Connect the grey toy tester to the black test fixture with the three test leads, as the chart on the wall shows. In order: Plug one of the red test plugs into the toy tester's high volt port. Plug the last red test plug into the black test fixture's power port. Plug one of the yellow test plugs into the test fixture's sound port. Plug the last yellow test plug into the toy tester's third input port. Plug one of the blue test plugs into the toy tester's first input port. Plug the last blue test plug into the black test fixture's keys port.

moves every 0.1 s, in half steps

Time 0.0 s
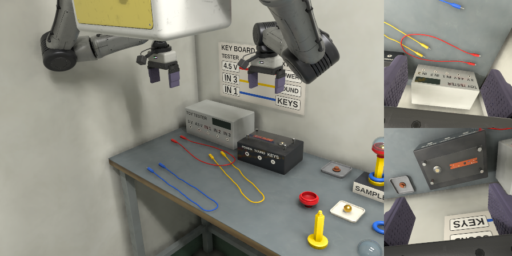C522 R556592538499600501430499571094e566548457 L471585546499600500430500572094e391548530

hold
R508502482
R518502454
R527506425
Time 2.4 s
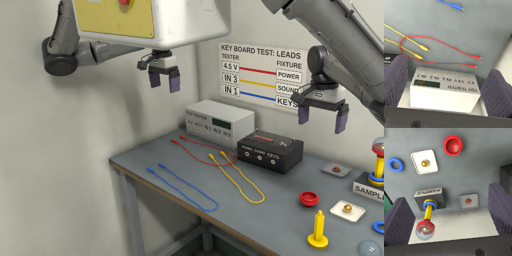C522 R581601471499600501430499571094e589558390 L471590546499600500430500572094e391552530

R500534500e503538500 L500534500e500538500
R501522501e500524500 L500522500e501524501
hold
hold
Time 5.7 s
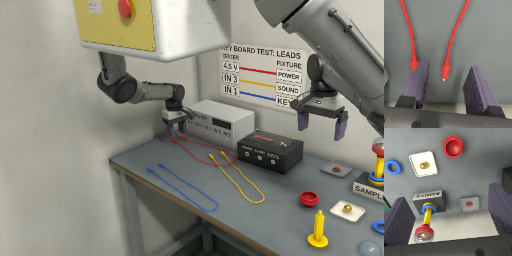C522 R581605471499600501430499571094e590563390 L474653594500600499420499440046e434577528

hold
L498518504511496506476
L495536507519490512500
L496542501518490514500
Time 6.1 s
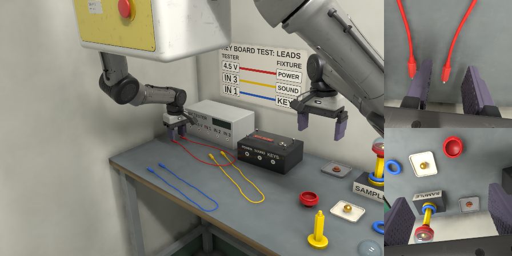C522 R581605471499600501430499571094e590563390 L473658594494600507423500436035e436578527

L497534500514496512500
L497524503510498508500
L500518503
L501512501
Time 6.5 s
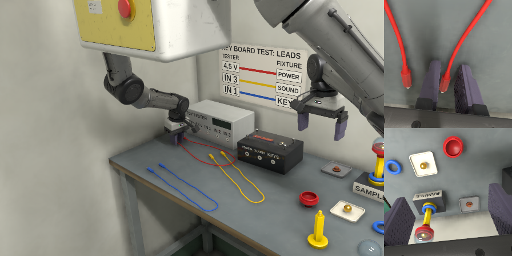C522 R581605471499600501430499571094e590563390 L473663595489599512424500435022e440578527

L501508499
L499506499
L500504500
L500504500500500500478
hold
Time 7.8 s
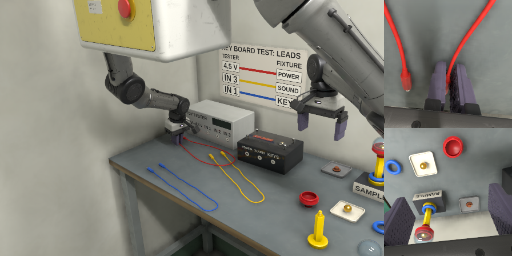C522 R581605472499600501430499571094e590563390 L473663595489599512424500435010e441578527

L500486500
L499474501500502500500
L499466501500516500500
L501462499500530500500
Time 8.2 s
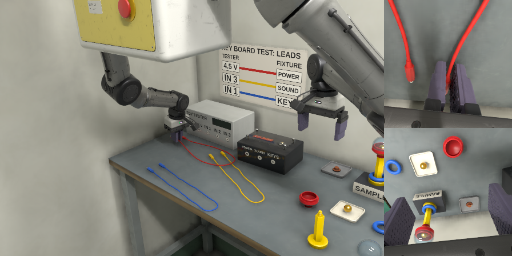C522 R581605472499600501430499571094e590563390 L473659595490599513421500439010e437579526

L504468496500536500500
L507476496500536500500
L510482496500538500500
L510482496500538500500
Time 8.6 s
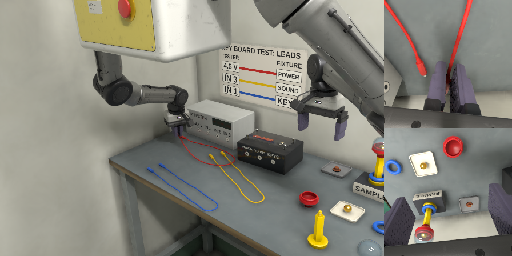C522 R581605471499600501430499571094e590563390 L474653594494599516407500462010e430578526

L509482495500538500500
L509484495500538500500
L510484493500538500500
L510484493500538500500e475488511
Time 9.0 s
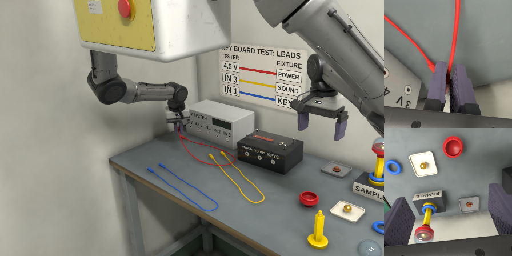C522 R581605471499600501430499571094e590563390 L476649592498599517401500490010e425577527

L510486493500538500500e477488513
L510488493500538500500e481490512
L513492491500538500500
L515496489500538500500
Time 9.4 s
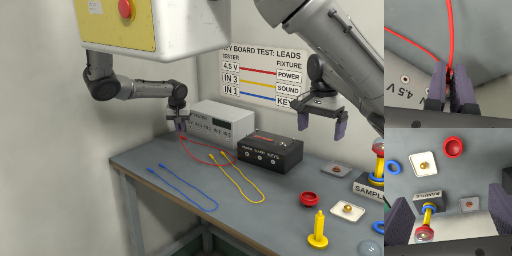C522 R581605471499600501430499571094e590563390 L479647590503599517402500518010e421574529

L516498491499538499500
L516502491499538499500
L516506491500536500500
L516508494501536499500
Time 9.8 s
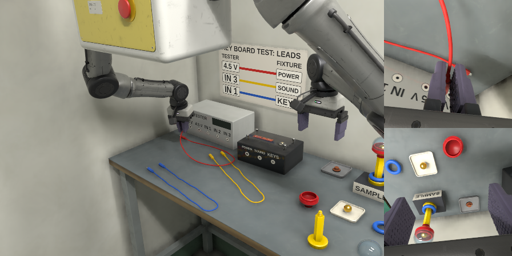C522 R581605472499600501430499571094e590563390 L482647588508599515411500545010e420573531

L520514501500536500500
L525520510500536500500
L527524516500532500500
L522522515501526499500
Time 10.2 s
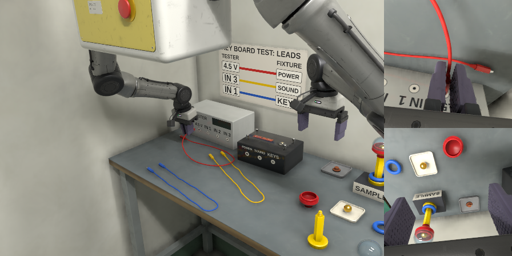C522 R581605472499600501430499571094e590563390 L487651590512599513425500566010e426572535

L512514511501516499500
hold
hold
hold
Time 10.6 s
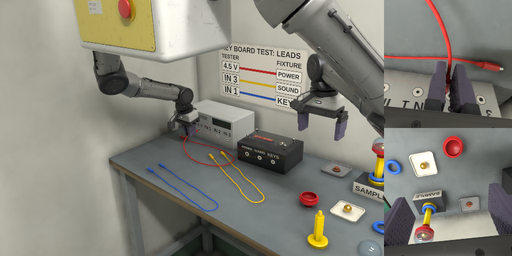C522 R581605471499600501430499571094e590563390 L488653591513598513430500572010e428572536

L497504508
L496508517
L496508520499500501500
L496508517
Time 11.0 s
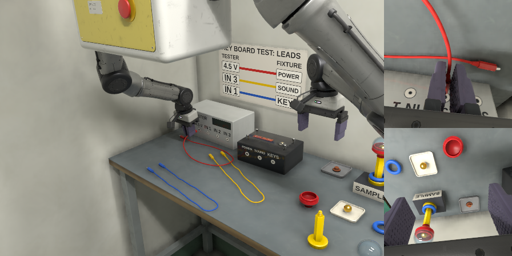C522 R581605471499600501430499571094e590563390 L488654594512599512430500572010e430572537

L501506513
L502502509
L505500506
L504500504
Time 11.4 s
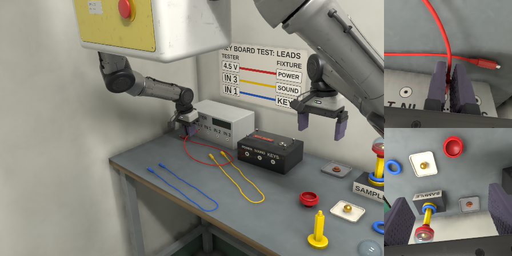C522 R581605472499600501430499571094e590563390 L488655596512599512430500572010e433571538

L503500503
L503500503
L503500503
L504500504
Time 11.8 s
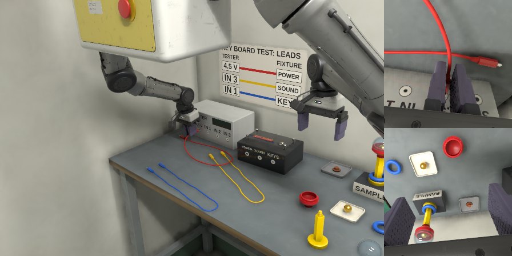C522 R581605471499600501430499571094e590563390 L489655597512599512430500572010e434571538

L504500504
L505498506
hold
hold
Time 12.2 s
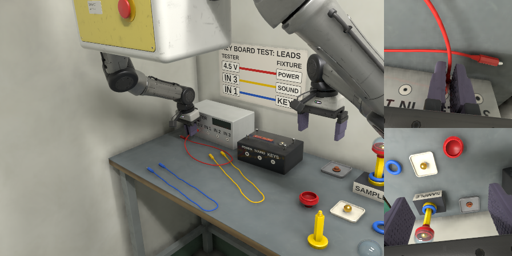C522 R581605471499600501430499571094e590563390 L489655597512599512430500572010e435571539

L503500503
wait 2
L507498505
L511498506
L512498508
L514496509
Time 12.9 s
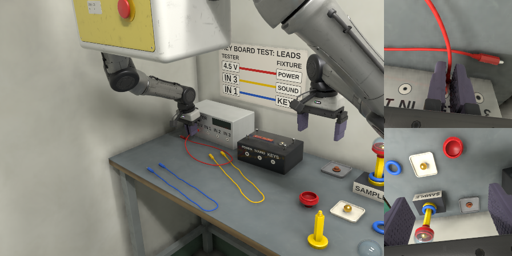C522 R581605471499600501430499571094e590563390 L490655597512599512430500572010e437571539

L515496511
L516494512
L516494512
hold
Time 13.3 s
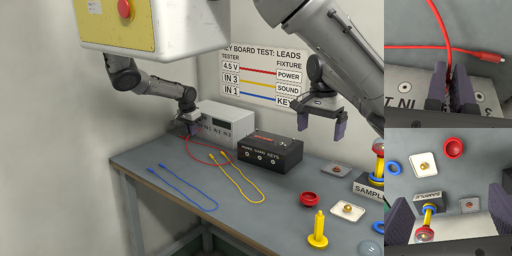C522 R581605471499600501430499571094e590563390 L491655598511599511430500571010e438570540

L512496508503500497500
hold
hold
L508496503
L504498499
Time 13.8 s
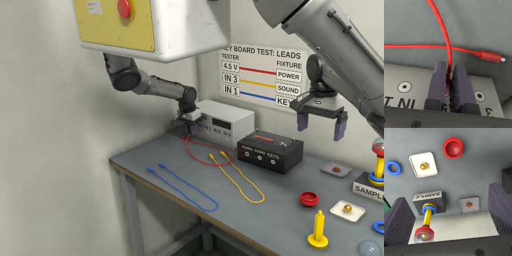C522 R581605471499600501430499571094e590563390 L491655598511599512430500571010e438571540

L502498496
L500500494
hold
L500500494
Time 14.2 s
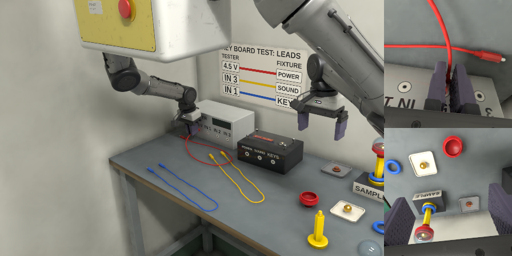C522 R581605472499600501430499571094e590563390 L491655598512598513430499571010e437571539

hold
hold
L499502496
L500502497500502500516
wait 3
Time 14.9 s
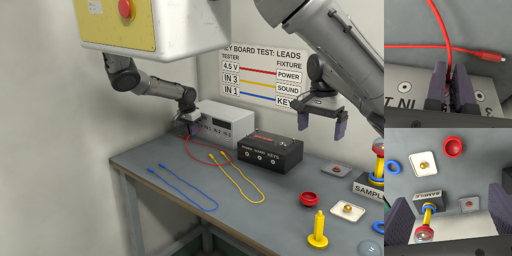C522 R581605472499600501430499571094e590563390 L491655598512598513430499571014e437571539

L500502500
hold
hold
hold
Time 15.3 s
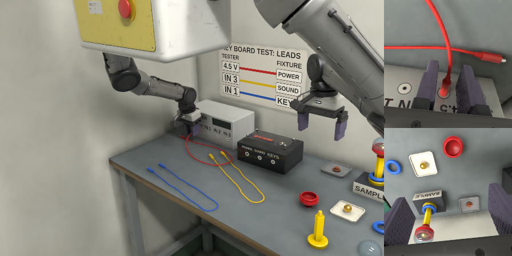C522 R581605472499600501430499571094e590563390 L491655598512598512430499572026e437571539

L493472493499494499500
L486448488497486500540
L484452491497476500540
L489470494497470500540
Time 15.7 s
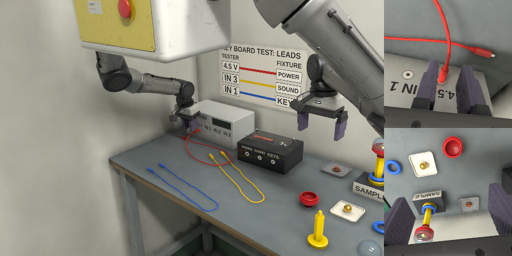C522 R581605472499600501430498571094e590563390 L488648597511599512424500564026e430570538

L495484497494466500540
L494490500494464500540
L494494503496462501534
L493496501496462501500
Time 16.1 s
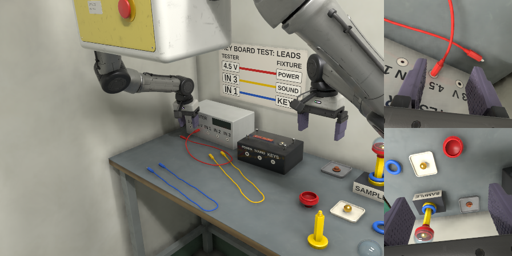C522 R581605472499600501430499571094e590563390 L487645596508599512409502542056e429571537

L494496500494462500500
L493496501494462500500
L493496501496462501500
L492498500496464501500
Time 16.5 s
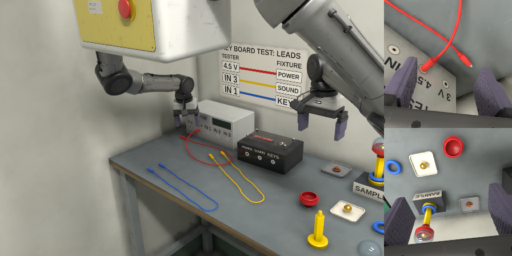C522 R581605472499600501430499571094e590563390 L486644597505599510401503515072e431573536

L492500500494464500500
L490502501494462500500
L491500502496462501500
L493500501496464501500
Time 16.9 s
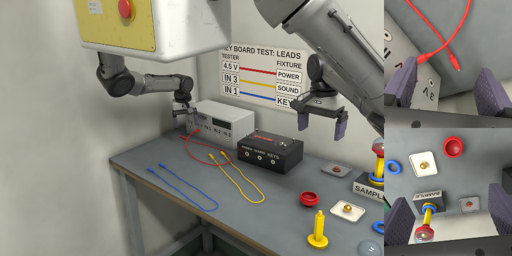C522 R581605471499600501430499571094e590563390 L484644597502600507401503487072e432574534

L493502501497464500500
L493502501496462498500
L492502500494462500500
L493500501496464501500e506500500
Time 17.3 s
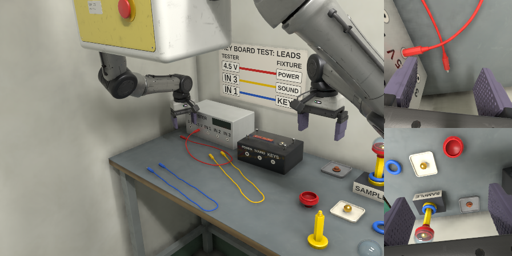C522 R581605471499600501430499571094e590563390 L482644597501600504408503460072e434575533

L493502501496464501500
L493502501496462501500
L494504500494464500500
L493510501496468498500
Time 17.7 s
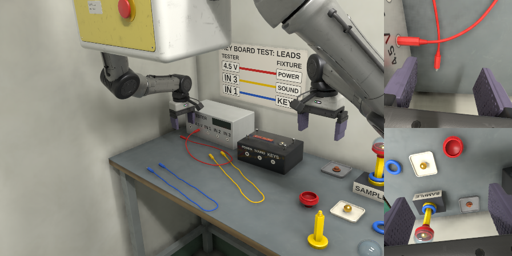C522 R581605471499600501430499571094e590563390 L481645598500600500423500437072e436575533

L493532501497480500500
L497548500
L499536499
hold
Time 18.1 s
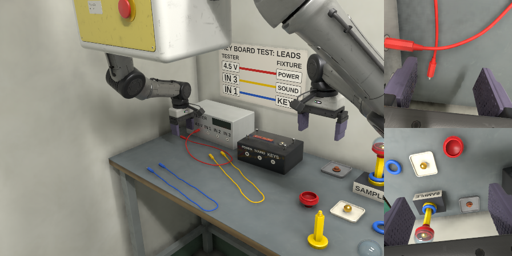C522 R581605471499600501430499571094e590563390 L480652598500600499429499430072e440575533

L499500501
L500500500
hold
hold
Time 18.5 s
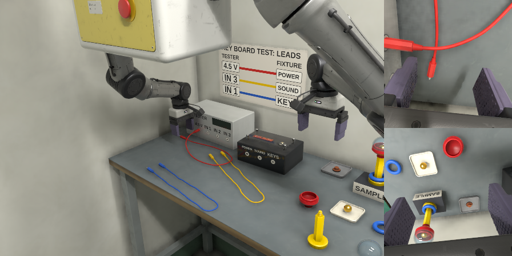C522 R581605471499600501430499571094e590563390 L480652598500600499428500430072e440575533

L490520507503506503519
L481538512507512505500
L482542513507510505500
L488536511504506504500
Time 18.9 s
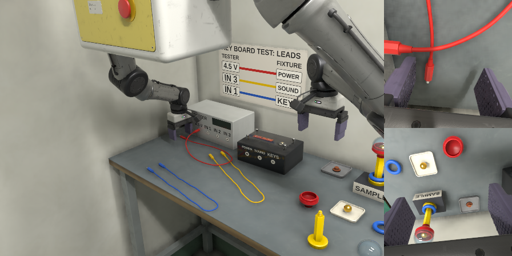C522 R581605471499600501430499571094e590563390 L477659600498600502425500434080e443574535

L494528505503502503500
L499518501
L497512500
L499508501
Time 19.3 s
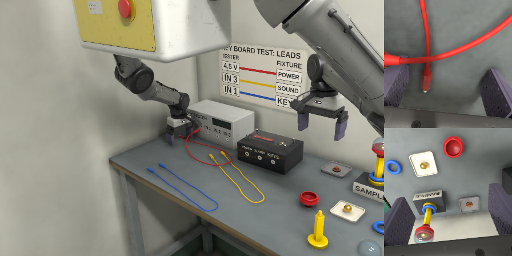C522 R581605471499600501430499571094e590563390 L476663600497600503424500435091e447573537

L500506500
L500506500
hold
L500506500500500500460
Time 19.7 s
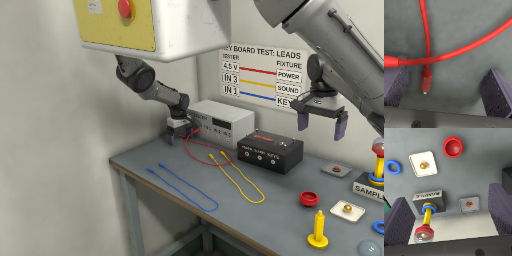C522 R581605472499600501430499571094e590563390 L476664601497600503424500435092e448572537

L500504500500500500460
L500504500501500501460
hold
hold
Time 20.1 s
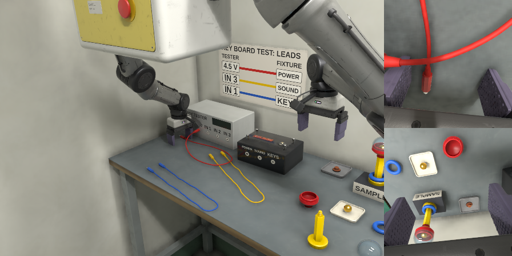C522 R581605472499600501430499571094e590563390 L476664601497600503424500435081e449572538

L497506497500500500460
L496506496500500500460
L497506497500500500460
L499504499500500500460
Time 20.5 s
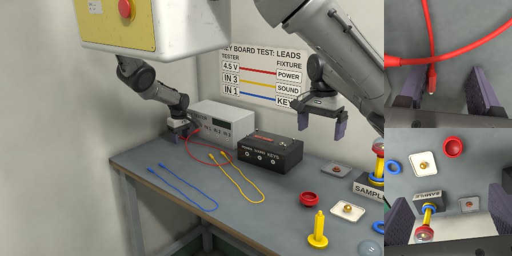C522 R581605472499600501430499571094e590563390 L476664601497600503424500435046e449572538

L497504497501500501460
L497504497501500501464
hold
hold
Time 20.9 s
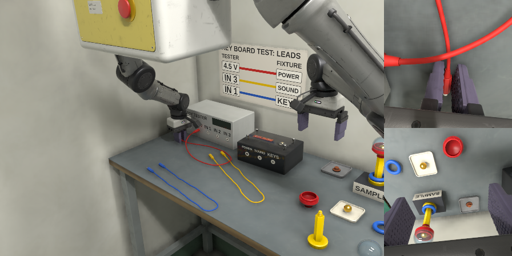C522 R581605472499600501430499571094e590563390 L476664601497600503424500435011e448572538

hold
hold
hold
L500502497
L500498497
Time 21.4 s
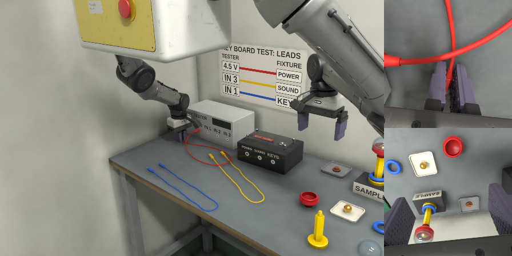C522 R581605472499600501430499571094e590563390 L476664601496600503424500435010e448572537

L500486500
L500470503
L497444497500508500500
L494420484500516500500
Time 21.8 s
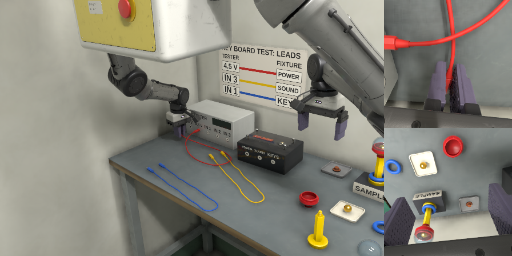C522 R581605472499600501430499571094e590563390 L476655600496600504421500438010e442574535

L486410472499518499500
L481408464499516499500e411500475
L476412455499516501500e411494475
L472414445499514501500
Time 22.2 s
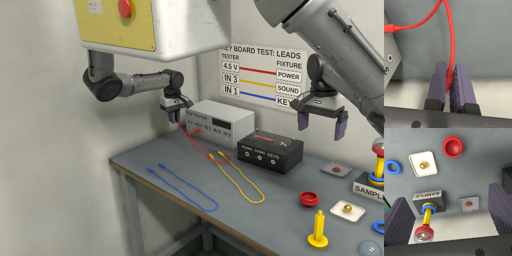C522 R581605472499600501430499571094e590563390 L472636591497600505414499448010e423575528

L469416436496514501500
L467416433496514501500
L465420432497514500500
L463424429497514500500
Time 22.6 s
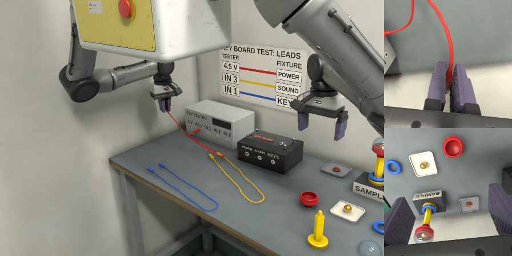C522 R581605472499600501430499571094e590563390 L465618577497600504410499457010e406572522

L460430423499514501500
L458434420499514501500
L459440416496514501500
L459442413496514501500
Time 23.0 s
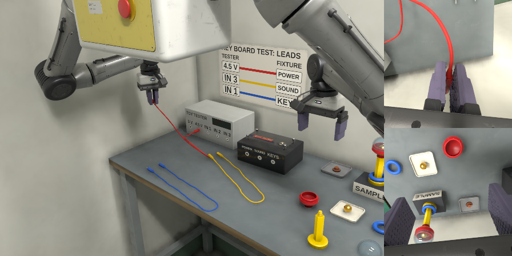C522 R581605471499600501430499571094e590563390 L456604559497600503406498467010e391567513

L464448409499514501500
L471456405499516501500e444466459
L489476407499522501500
L510496416497528500500
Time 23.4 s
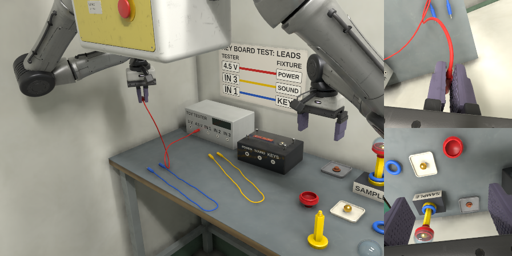C522 R581605472499600501430499571094e590563390 L452597540496600503402497481010e380560505

L533518432497534500500
L551534452499536499500
L567546467500538497500
L577554472500538497500
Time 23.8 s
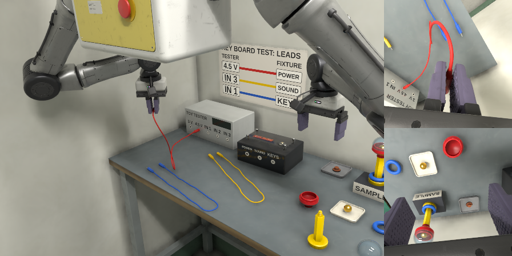C522 R581605472499600501430499571094e590563390 L464605530497600503400497508010e384564506

L582558475500538497500
L585558478500538497500
L583558476500538497500
L582558475500538497500
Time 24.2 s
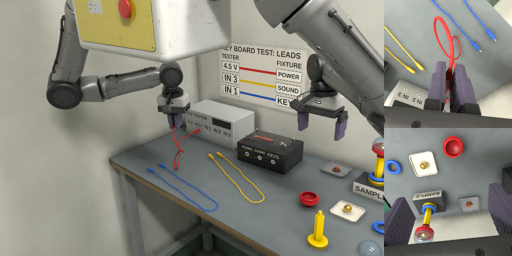C522 R581605472499600501430499571094e590563390 L481618524500600504406499535010e398573509

L581558473500538497500
L582558475500538497500
L585558481500538497500
L587558489501534499500
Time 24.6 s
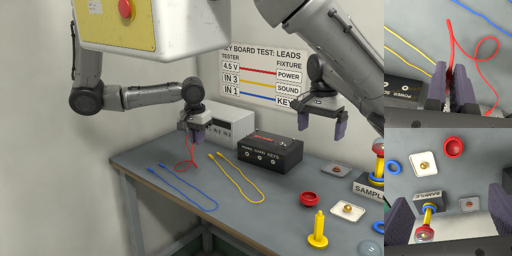C522 R581605471499600501430499571094e590563390 L499631520502600504420499560010e414580511

L589558503500522500500
L591556515499508499500
L593552526
L590550535
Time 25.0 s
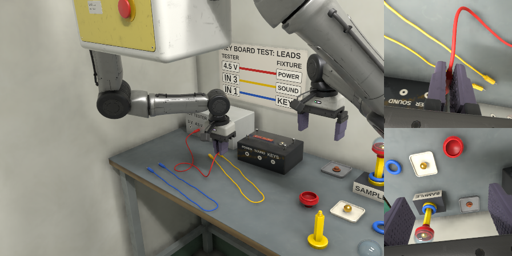C522 R581605471499600501430499571094e590563390 L519643523503600504424500565010e434584512

L582548537
L568546533
L551542530
L533534527
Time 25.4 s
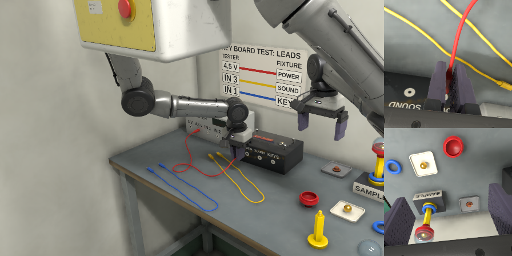C522 R581605471499600501430499571094e590563390 L532652531503600504424500565010e452584513

L515518516
hold
hold
hold
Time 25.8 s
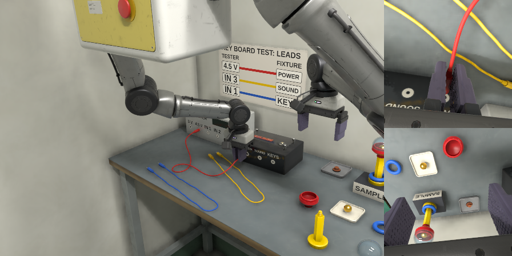C522 R581605471499600501430499571094e590563390 L533654532503600504424500565010e455583514

L505508512
L509514522
L510508520
L507502510
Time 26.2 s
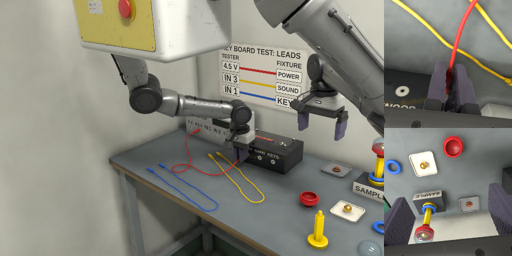C522 R581605472499600501430499571094e590563390 L535655535503600504424500565010e458583515

L503500503
L501500501
L503498503
L504498504
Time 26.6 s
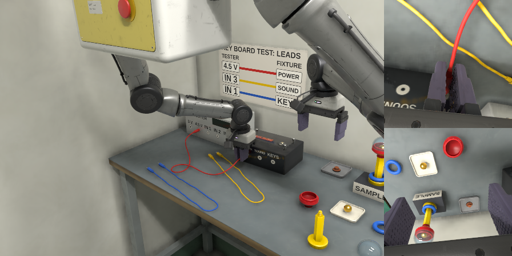C522 R581605471499600501430499571094e590563390 L535655536503600504424500565010e459582515

L504500507
L505498509
hold
L504498507
hold
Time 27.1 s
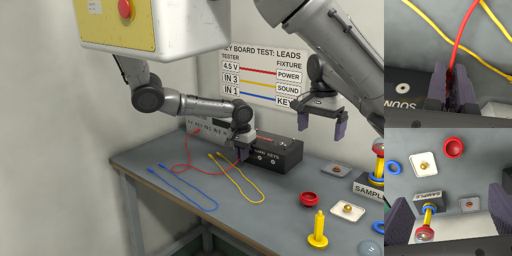C522 R581605471499600501430499571094e590563390 L536655536503600503424500565010e460582516

hold
L507498510
L509498513
L511496515
